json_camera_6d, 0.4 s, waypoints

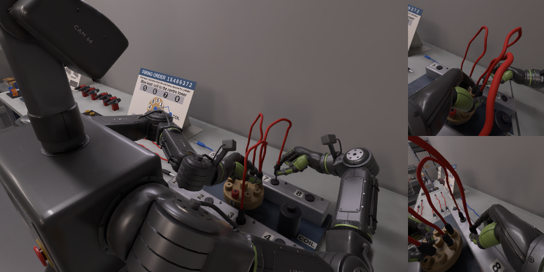R 234 103 755, -75 53 40, 4 -56 82, 4, tips 15 33 124, 16 59 125, 6 45 63, -10 43 55, -22 42 50. L 149 116 681, 82 50 27, -5 54 -84, 4, tips 16 -34 124, 17 -60 125, 7 -46 62, -10 -44 56, -22 -42 51. Base. Camera 602, -2 -86 -50
{"right": {"position": [0.234, 0.103, 0.755], "rotation": [-0.661, -0.635, -0.400, 0.044, -0.564, 0.824], "gripper": 0.004, "thumb": [0.015, 0.033, 0.124], "index": [0.016, 0.059, 0.125], "middle": [0.006, 0.045, 0.063], "ring": [-0.010, 0.043, 0.055], "little": [-0.022, 0.042, 0.050]}, "left": {"position": [0.149, 0.116, 0.681], "rotation": [0.570, -0.674, -0.471, -0.053, 0.542, -0.839], "gripper": 0.004, "thumb": [0.016, -0.034, 0.124], "index": [0.017, -0.060, 0.125], "middle": [0.007, -0.046, 0.062], "ring": [-0.010, -0.044, 0.056], "little": [-0.022, -0.042, 0.051]}, "base": [0.000, 0.000, 0.000]}

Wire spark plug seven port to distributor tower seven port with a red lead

{"right": {"position": [0.234, 0.110, 0.759], "rotation": [-0.661, -0.635, -0.399, 0.045, -0.564, 0.825], "gripper": 0.000, "thumb": [0.016, 0.052, 0.117], "index": [0.019, 0.039, 0.117], "middle": [0.006, 0.045, 0.063], "ring": [-0.011, 0.043, 0.056], "little": [-0.022, 0.042, 0.050]}, "left": {"position": [0.148, 0.123, 0.684], "rotation": [0.571, -0.673, -0.471, -0.052, 0.542, -0.839], "gripper": 0.000, "thumb": [0.017, -0.054, 0.117], "index": [0.019, -0.042, 0.118], "middle": [0.007, -0.046, 0.062], "ring": [-0.010, -0.044, 0.056], "little": [-0.022, -0.042, 0.051]}, "base": [0.000, 0.000, 0.000]}
